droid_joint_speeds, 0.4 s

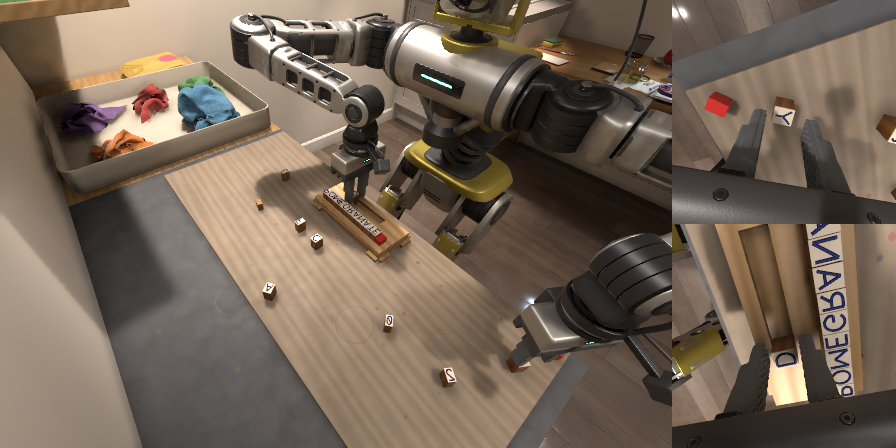R joints 96 21 -100 128 -90 81 16, 273 -32 50, 1 0 -100, 100 1 1, 27. L joints 76 95 -77 122 91 -89 -93, 309 403 69, 0 0 -100, 86 -51 0, 32. Torso joints 324. Base. Camera 640 348 513, -43 -53 -73, -78 62 2

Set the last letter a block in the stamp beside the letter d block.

[0.12, 0.02, 0.17, -0.06, 0.24, 0.11, -0.12, 0.76, 0.00, 0.00, 0.00, 0.00, 0.00, 0.00, 0.00, 0.71, 0.000, 0.000, 0.000, 0.000]
